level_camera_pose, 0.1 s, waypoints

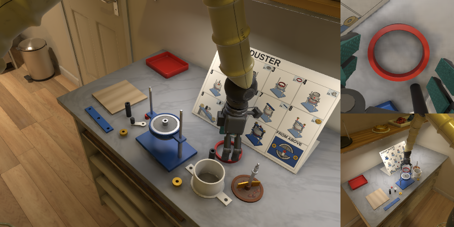R 189 644 594, 0 100 0, -9 0 -100, 103. Base. Camera 680, 0 65 76, 100 0 0
R547661398500600500491500400103 B500500500

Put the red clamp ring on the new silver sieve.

R548662398500600500492500400103
